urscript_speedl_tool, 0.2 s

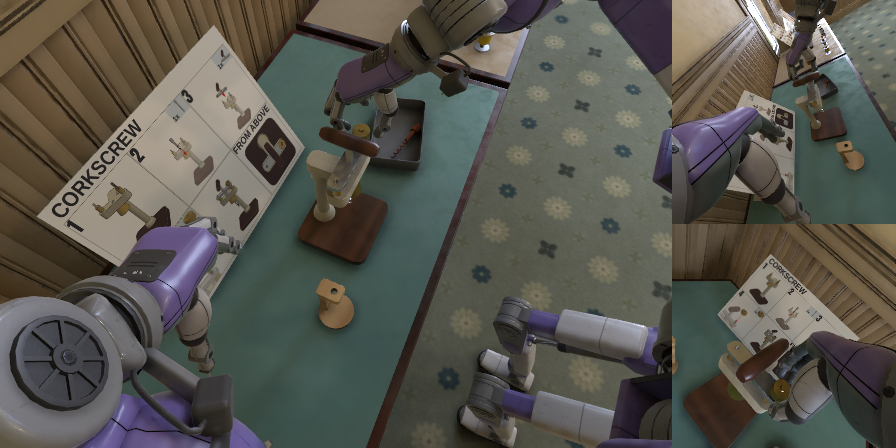R 24 464 411, 0 100 0, -99 0 13, 35, tips 15 22 124, 24 71 126, 6 72 125, -10 40 66. L -130 374 117, 0 100 0, -3 0 -100, 96, tips 15 12 123, 24 -105 124, 6 -106 125, -10 -40 66. Camera 702, -3 88 47, 100 3 0

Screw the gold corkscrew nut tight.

speedl(in_tool([0.000, 0.000, 0.000, 0.00, 0.00, 0.00]), a=5) # right
rq_move(190) # right
set_thumb([0.000, 0.021, 0.000]) # right
set_index([0.000, -0.024, 0.000]) # right
set_middle([0.000, -0.021, 0.000]) # right
set_ring([0.000, 0.000, 0.000]) # right
speedl(in_tool([0.000, 0.000, 0.000, 0.00, 0.00, 0.00]), a=5) # left
rq_move(0) # left
set_thumb([0.000, 0.000, 0.000]) # left
set_index([0.000, 0.000, 0.000]) # left
set_middle([0.000, 0.000, 0.000]) # left
set_ring([0.000, 0.000, 0.000]) # left
